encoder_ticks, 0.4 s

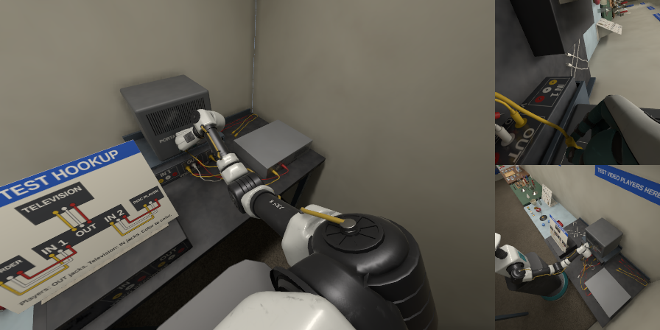R joints 49 8 66 47 -80 -104, 697 -191 163, 66 2 -75, -3 100 0, 0, tips 15 36 124, 17 57 126, 7 45 63, -10 42 56, -21 41 51. Torso joints 366. Base. Head -38 45. Camera 68 -54 668, 53 -43 -73, -62 -79 1
2611,2139,2803,2579,1139,864,0,15,36,124,17,57,126,7,45,63,-10,42,56,-21,41,51,366,0,0,2048,1613,2563

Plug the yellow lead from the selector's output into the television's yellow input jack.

2620,2138,2788,2578,1143,859,0,18,55,117,20,38,118,7,45,63,-11,43,56,-21,41,51,366,0,0,2048,1614,2563
